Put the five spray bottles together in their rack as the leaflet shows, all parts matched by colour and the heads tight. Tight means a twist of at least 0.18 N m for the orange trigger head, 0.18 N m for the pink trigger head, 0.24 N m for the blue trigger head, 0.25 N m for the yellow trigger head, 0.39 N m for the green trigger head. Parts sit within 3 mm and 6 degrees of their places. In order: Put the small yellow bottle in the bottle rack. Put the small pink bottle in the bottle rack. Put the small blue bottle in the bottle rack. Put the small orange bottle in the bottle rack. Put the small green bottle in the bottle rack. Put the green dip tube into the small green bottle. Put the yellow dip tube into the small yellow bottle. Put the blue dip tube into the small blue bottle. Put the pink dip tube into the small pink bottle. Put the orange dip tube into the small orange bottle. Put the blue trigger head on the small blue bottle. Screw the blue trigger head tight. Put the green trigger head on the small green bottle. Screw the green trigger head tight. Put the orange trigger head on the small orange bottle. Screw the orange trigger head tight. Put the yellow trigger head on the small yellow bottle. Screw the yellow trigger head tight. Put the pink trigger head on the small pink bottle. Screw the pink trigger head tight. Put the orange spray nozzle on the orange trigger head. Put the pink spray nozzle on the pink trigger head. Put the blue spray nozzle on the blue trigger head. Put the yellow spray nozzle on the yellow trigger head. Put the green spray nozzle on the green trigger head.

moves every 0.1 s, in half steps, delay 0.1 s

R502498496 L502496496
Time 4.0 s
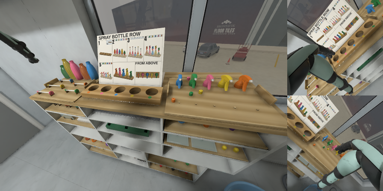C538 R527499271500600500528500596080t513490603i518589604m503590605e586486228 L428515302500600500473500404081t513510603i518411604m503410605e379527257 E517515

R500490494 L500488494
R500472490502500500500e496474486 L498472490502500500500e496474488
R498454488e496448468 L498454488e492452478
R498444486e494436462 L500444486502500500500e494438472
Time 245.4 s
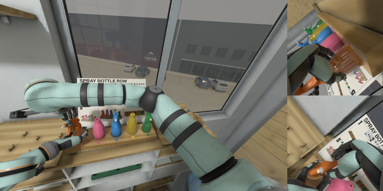C529 R434584329500600501468499595034t510516604i518561605m503563606e516543320 L436604333476522595403499475034t513485604i518435605m502442605e390587222 E469519

R498498502500532500500t509507499m499495499
R500496502500530500500t511508499
R500496502500520500500t512509499m499495499
Rt513510499m499495499
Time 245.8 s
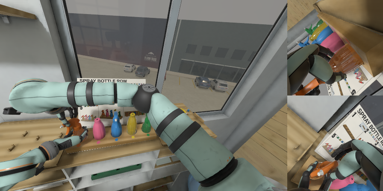C529 R433584329500600500491500600035t508514604i518561605m504562605e510540315 L437604333476522595403500476032t514484604i518436605m502444605e390586222 E469519

Rt515511499
Rt515512499 L504504494
R502498500500500500500t516511499i500502500m498496499 Lt509455477i499531489
R504498498500488500500t517511498 Lt508460483i499527492m502513495
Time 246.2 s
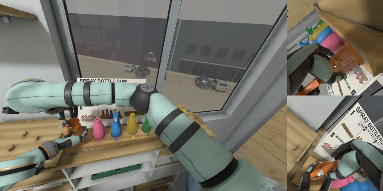C529 R433584329500600501491499600035t508514605i518562605m504562605e510540315 L436604333477522595403500476032t514484604i518436605m502444605e390586222 E469519

R504498498498472500500t517511498 Lt506471491i499519496m501509497
R506500498498458500500t516511498m498497499 Lt502490498i499507499m500503499
R506500498498448500500t508506499i500498500m499498499 Lt500500499i501500500m499500500
R506498498498442500500t498508499i500496500m500497500 Lt501500500i501499500m500499500
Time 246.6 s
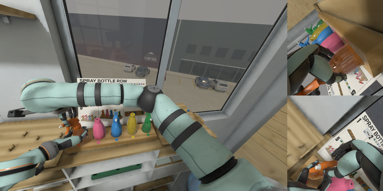C529 R434584329500600500461500592032t518517604i518563605m503561605e517544321 L437604333476522595403500476036t513487604i517435605m502443605e390587222 E469519

R504498498500442500500t493512497i500492498m501496499 Lt501500500i501498500m500498500
R504498500500442502500t497515496i500490498m501496499 Lt502500500i501498500m500498499
R504498500498440502500t498496501i500499501m500499501 Lt502504499i501495500m501494499
R504496500500440500500i500499501m500497501 Lt501508500i500489500m501488499
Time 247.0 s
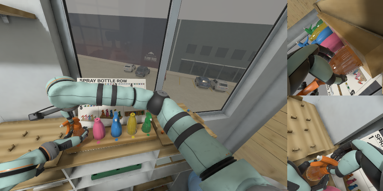C529 R434584328500600500425501566017t514526603i518554604m504557604e525552326 L437605332475522594403500475043t513490604i518431605m502438605e390588222 E469519

R502494502500442500500i500498501m500497501 Lt501513500i500482499m501481499
R502496500498454502500i500495500m500495500 Lt499509501i500488500m501487500
R502496500500466502500i500495500m500495500 Lt499504500i500497500m501494500
R502496500500482500500i500495500m500495500 Lt499499500i500504500
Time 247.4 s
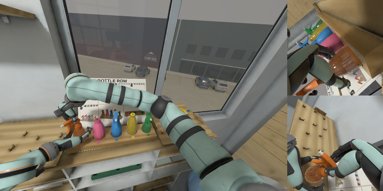C529 R434583329500600500407500537022t513518605i518552605m504554605e528556327 L437605332475522594403500475069t513501604i518415605m503422605e390588221 E469519

R502498498i500495500m500495500 Li500505500
R502500498i500495500m500495500 Li500504500
R504500498500498500500i500494500m500495500 Li500503500
R504498498500486502500i500495500m500495500 L504496492
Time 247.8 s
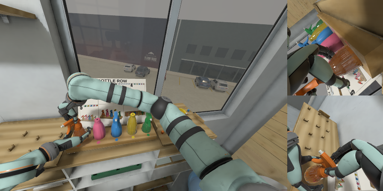C529 R435584329501600500405501532016t512518605i518546606m504547605e529557328 L437605332475522594403500475065t513499604i518422605m503422605e390588221 E469519

R504498498500474502500t500504499i500498499m500499499 L505494482
R506498500500464500500t501512498i499495498m500498499 L507490470
R508498498500458500500t501517496i499491496m500496498 L509488462
R508498498500454500500t502520495i499490495m500495498 L510488458
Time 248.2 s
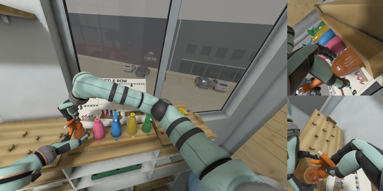C529 R435584329500600500400500506009t512521604i517542605m503544605e529560328 L438603326475522594403500475064t513499604i518422605m503422605e389589217 E469519

R506496500500454500500 L511488460
R506498500500462500500t504520495m500495498 L509492468
R506498500500472500500 L507494480
R504498498500484500500i499488495 L504496490
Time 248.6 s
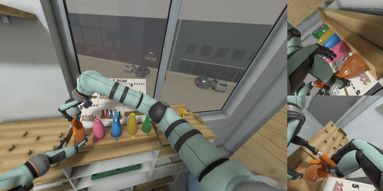C529 R436584329500600500402500480008t512522605i518542606m503544605e528562327 L440602320475522594403500475064t513499604i518422605m503422605e388589213 E469519

hold
hold
hold
hold
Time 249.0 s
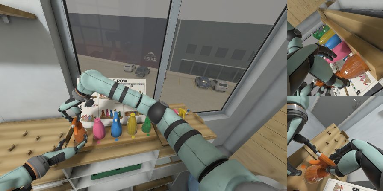C529 R436584329500600500403500475008t512522605i522540605m503544605e527562327 L440602319475522594403500475064t513499604i518422605m503422605e388590212 E469519

L504498500
Ri494490495m501494497
hold
L502496500
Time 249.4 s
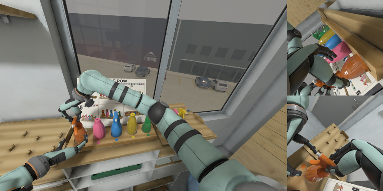C529 R436584329500600500403500475008t512522605i521541605m503544605e527562327 L440602319475522594403500475064t513499604i518422605m503422605e388590212 E469519

hold
Rt504519494
R502496500500502500500
R500496500500506500500
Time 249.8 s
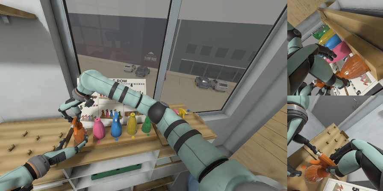C529 R436584329500600500403500475008t512522605i521541605m503544605e527562327 L440602319475522594403500475064t513499604i518422605m503422605e388590212 E469519

R498498500500508500500
R496498500500510500500
R498498500502510500500
R500500498502506500500t504519494i496487494m501493496
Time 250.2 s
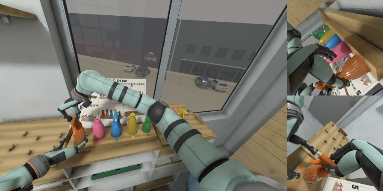C529 R435584329500600500402501482008t513522605i521541605m503544605e527562327 L440602319475522594403500475064t513499604i518422605m503422605e388590212 E469519

Rt502510498i497493497m500496498
R502500500t499500500i501499500m499500500
Rt499499500i503500500m500502500
Rt500499500i501501500m500503500
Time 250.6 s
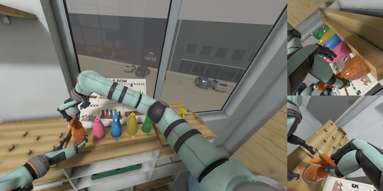C529 R435584330501600501401501483011t513520605i520543606m503544605e526562327 L440602319475522594403500475064t513499604i518422605m503422605e388590212 E469519

Rt500498499i501501500m500503500
Rt500498500i501503501m500503501
Rt500494500i502515500m500511501
Rt500489499i499526497m500515500
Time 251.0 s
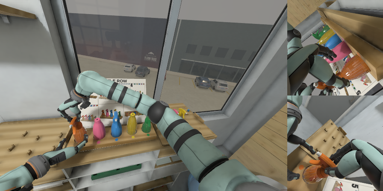C529 R435584330501600501401501483015t513518605i521543606m503547605e527562327 L440602319475522594403500475064t513499604i518422605m503422605e388590212 E469519

Rt500493500i499520499
Rt500499500i498509500
Rt500504500i498500501
Rt500505500
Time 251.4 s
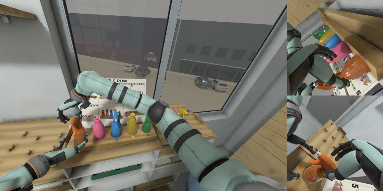C529 R435584330501600501401501483038t513512604i519564605m503561605e527562327 L440602319475522594403500475064t513499604i518422605m503422605e388590212 E469519

R502492498t500505500m501501500 L508498492
R502482498t500503500 L517498477
R508470500500504500500 L530496457
R518458503500510500500 L546494436502500500500
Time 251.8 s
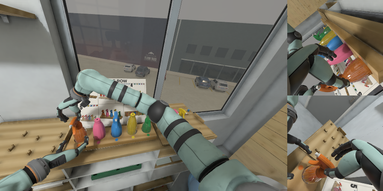C529 R435582330501600501401501484034t513516604i518562605m504562605e526561327 L443602316475522594403500475064t513499604i518422605m503422605e388591211 E469519

R538454511500520500500 L562492436
R565456524500534500500 L576492451502500502500
R585464533500544500500 L591492477
R597474539500550500500 L602490502502500500500
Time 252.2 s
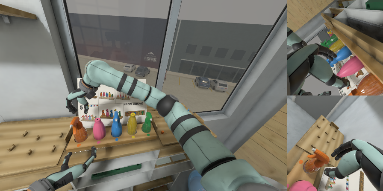C529 R448572335501600501400501509034t513516604i518562605m504562605e540554331 L460601305475521595403500475064t513499604i518422605m503422605e395604211 E469519

R601482540500552500500 L607488516
R603490540498554500500 L609488520
R603494538498554500500 L607488520502502500500
R601496538500554500500 L605488520
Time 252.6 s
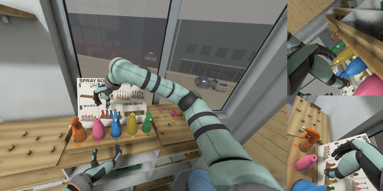C529 R470570345500600500412500548034t513516604i518562605m504562605e561549332 L484599310475519595403500475064t513499604i518422605m503422605e414614229 E469519

R601496538500554498500 L593490531502500500500
R602498540500554498500 L578492549
R602498540500554500500 L554492566502502500500
R601498538500554500500 L531494581
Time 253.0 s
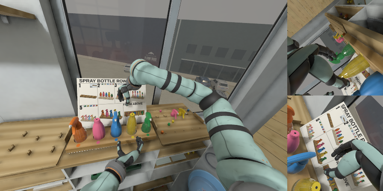C529 R492570356499600500439499579034t513516604i518562605m504562605e579544328 L500597322475518595403500475064t513499604i518422605m503422605e430614242 E469519

R599496538500554498500 L515494578
R599496538498554498500 L506494556502500500500
R599496536500552498500 L501496532
R599496536500550498500
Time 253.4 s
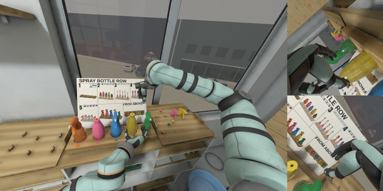C529 R514570365499600500476500597034t513516604i518562605m504562605e591540321 L503597335475517595403500475064t513499604i518422605m503422605e433609249 E469519

R601496538500550498500
R601496538500550498500
R599496538500550498500
R599496538502548498500
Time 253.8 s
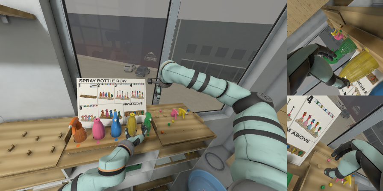C529 R536570375499600500514501599034t513516604i518562605m504562605e598539316 L502597335475517595403500475064t513499604i518422605m503422605e433609250 E469519

R600496540502548498500
R602496540500550498500
R601498538500550498500
R599502536500548498500
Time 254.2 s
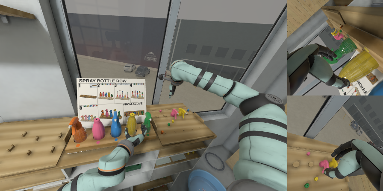C529 R556570384499600500546501589034t513516604i518562605m504562605e601538314 L502597335475517595403500475064t513499604i518422605m503422605e433608249 E469519

R591514535500548498500
R581534531502550498500
R571556527502550498500
R563574524500548498500
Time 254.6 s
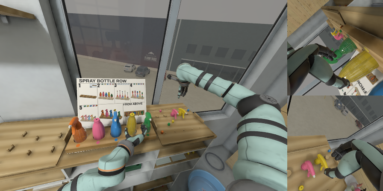C529 R577578394499600500578501562034t513516604i518562605m504562605e600541316 L502597335475517595403500475064t513499604i518422605m503422605e433609249 E469519

R557582522500548498500
R553584520502548498500
R545572514502540498500
R532550509500528498500
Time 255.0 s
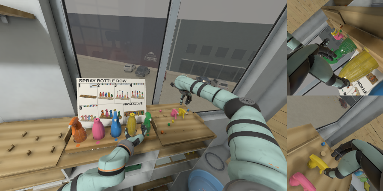C529 R588595399499600500594500534034t513516604i518562605m504562605e596547320 L502597335475517595403500475064t513499604i518422605m503422605e433608249 E469519

R516528505500516498500
R504510500
hold
R500496496502500500500
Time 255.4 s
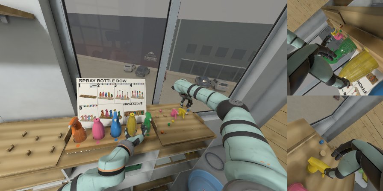C529 R591600400500600500597500525034t513516604i518562605m504562605e592551323 L502597335475517595403500475064t513499604i518422605m503422605e433609249 E469519

hold
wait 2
R498496496
R496494494 L498496496
R496494494
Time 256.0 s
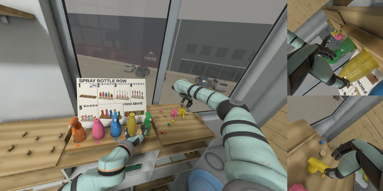C529 R591600400500600500597500524034t513516604i518562605m504562605e592551322 L502597335475517595403500475064t513499604i518422605m503422605e433608249 E469519

hold
hold
hold
R498508496 L494500512
R496520496 L491502528
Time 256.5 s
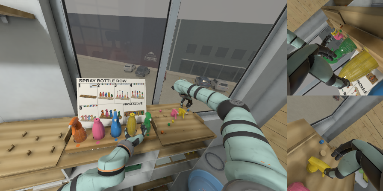C529 R591601400500600501597500524034t513516604i518562605m504562605e592551322 L502597336475517595403500475064t513499604i518422605m503422605e433608250 E469519

R496532498 L487504540
R496538498t500502500i500498500m500498500 L486504545t500498500i500502500m500502500
R498530496t500504500i499497500m500499500 L487504536t500494500i500504500
R498518496t500502500m500499500 L493500524t500497500i500503500m500502500
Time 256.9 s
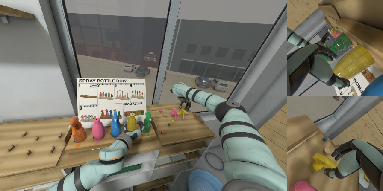C529 R590609400500600500597500524032t513517604i518561605m504562605e592554323 L499599345475517595403500475062t513498604i518424605m503423605e432604253 E469519

R498506496t500504500i500495500m500496500 L496498510t500494500i500506500m500505500
Rt500504500i500495500 Lt500494500i500506500m500505500
Rt500504500i500495500m500496500 Li500506500m500505500
R500496496t500504500i500495500m500496500 Lt500495500i500506500m500505500
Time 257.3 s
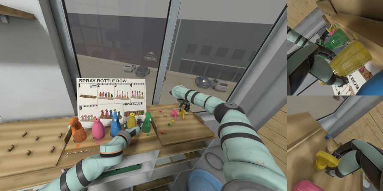C529 R590611400500600500597500524024t513521604i518557605m504558605e592555323 L498599348475517595403500475052t513492604i518429605m504427605e433603253 E469519

R500496496498498500500t500504500i500495500m500496500 Lt500501500i500501500m500505500
Rt500504500i500494500m500496500 Lm500505500
R498496496500500500500t500504500i500494500m500495500 Lm500505500
Rt499500500i500499500m500495500 Lt500499500m500505500
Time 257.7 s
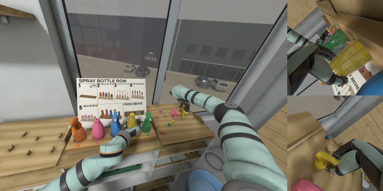C529 R590611400500600499597500525014t513525605i518551606m504553605e592555323 L498599348475517595403500475048t513493604i518430605m504434605e433603253 E469519

Rt500499500m500495500 Lm500505500
Rt500502499i500496499m499500500 Lt500498500m500499500
Rt501509498i500492498m500500499 Lt500491500i500505500m500501500
Rt501516495i499489496m500498498 Lt501485499i500509500m500503499
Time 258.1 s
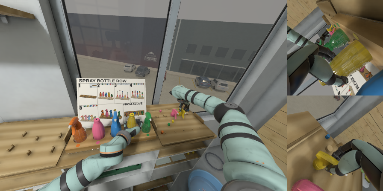C529 R590611400500600500597500525013t513525605i518550606m503550605e592555323 L498599348475517595403500475047t513493604i518431605m503436605e433603253 E469519

Rt501519494i499487495m500496498 Lt501482498i500511499m500506498
R500494498t501517494
R500486498 Lt502483498i500512499m500507499
R498474496m500496498 Lm500507499
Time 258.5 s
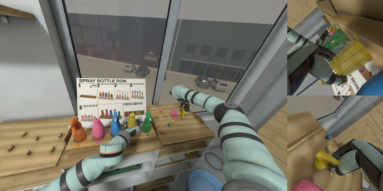C529 R590611400500600500597500525010t512527604i518549606m503550605e591555323 L498599348475517595403500475043t512490604i518432605m503436605e433603253 E469519

R498454494
R500436490
R498420486500494500500
R493408482500486500500
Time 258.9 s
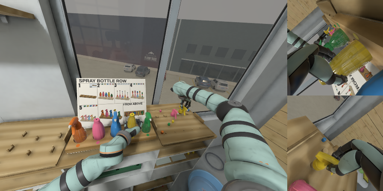C529 R590600399500600500597500526010t512527604i518549606m503550604e594549321 L498599348475517595403500475043t512490604i518432606m503437605e433603253 E469519

R483402481500470500500
R473400479500454500500
R467398479500444502500
R461400479498438502500
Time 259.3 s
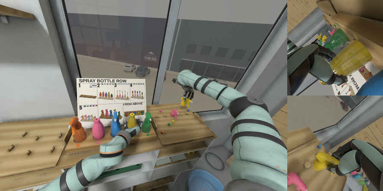C529 R586579396500600500586500551010t512527604i518549606m503550604e601541315 L498599348475517595403500475043t512490604i518432606m503437605e433603253 E469519

R449414476498436500500
R439434470500436500500
R423460465500436502500
R408480459500436502500
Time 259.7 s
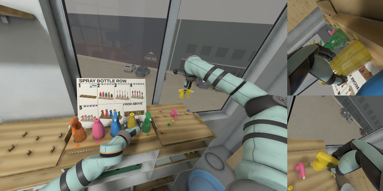C529 R576563391501600500557500582010t512527604i518549606m503550604e604538311 L498599348475517595403500475043t512490604i518432606m503437605e433603254 E469519

R402492455498434500500t503516495
R400496454498434502500
R402498455498436502500e500496498
R404498457498436502500e494496504
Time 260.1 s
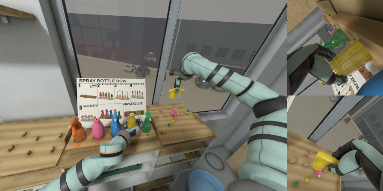C529 R556561381501600500510500599010t512527604i518549606m503550604e607537308 L498599348475517595403500475043t512490604i518432606m503437605e433603254 E469519

R410498459498434502500
R419500463498434502500
R423498465498436502500
R425498465498436502500
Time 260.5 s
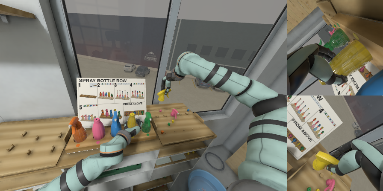C529 R535561370501600500456500590010t512527604i518549606m503550604e604536310 L498599348475517595403500475043t512490604i518432606m503437605e433603254 E469519

R425498467498434502500
R425498467498434502500
R425500467498434502500
R425502467498436502500
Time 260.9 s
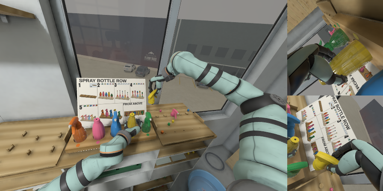C529 R519561363501600500418501557010t512527604i518549606m503550604e598539317 L498599348475517595403500475043t512490604i518432606m503437605e433603254 E469519

R427506467498436502500
R429512467500436502500
R439522470500444502500
R451526476498454502500
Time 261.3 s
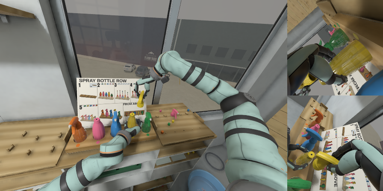C529 R505563356501600500401501517010t512527604i518549606m503550604e589543323 L499599348475517595403500475043t512490604i518432606m503437605e433603254 E469519

R469522483500470500500
R484516491500486500500
R494506494
hold
